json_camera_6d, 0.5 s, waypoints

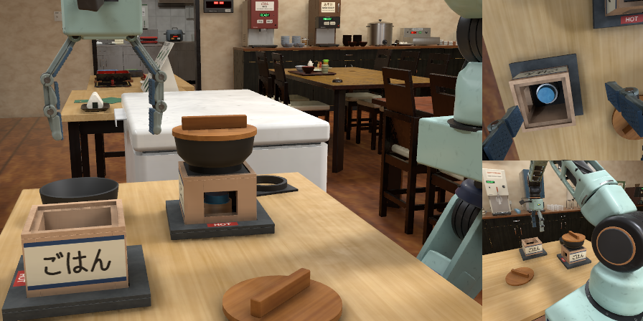R -179 -43 779, 0 98 22, 94 -8 33, 115. Base. Camera 332, -1 -98 -22
{"arm": {"position": [-0.179, -0.043, 0.779], "rotation": [-0.340, -0.206, 0.918, 0.941, -0.075, 0.331], "gripper": 0.115}, "base": [0.000, 0.000, 0.000]}

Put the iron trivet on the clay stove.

{"arm": {"position": [-0.129, -0.107, 0.837], "rotation": [-0.498, -0.186, 0.847, 0.867, -0.117, 0.484], "gripper": 0.115}, "base": [0.000, 0.000, 0.000]}
